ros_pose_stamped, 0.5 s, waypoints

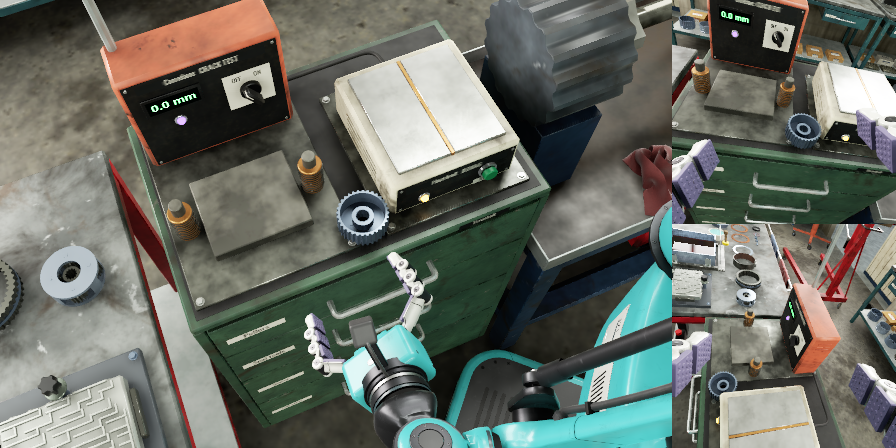R 428 -277 501, 80 36 -48, 45 -89 8, 116. L 460 106 260, 58 -69 -43, -56 -72 40, 116. Camera 327 383 1007, 22 -42 -88, -92 -38 -5
right_pose: {position: {x: 0.4277, y: -0.2768, z: 0.5006}, orientation: {x: -0.832, y: -0.216, z: -0.503, w: 0.086}}
right_gripper: {position: 0.1160}
left_pose: {position: {x: 0.4595, y: 0.1063, z: 0.2599}, orientation: {x: 0.826, y: -0.173, z: 0.423, w: 0.330}}
left_gripper: {position: 0.1160}

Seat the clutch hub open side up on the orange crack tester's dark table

right_pose: {position: {x: 0.4282, y: -0.2772, z: 0.5012}, orientation: {x: -0.832, y: -0.217, z: -0.503, w: 0.086}}
left_pose: {position: {x: 0.5107, y: 0.0293, z: 0.1795}, orientation: {x: 0.724, y: -0.459, z: 0.368, w: 0.361}}
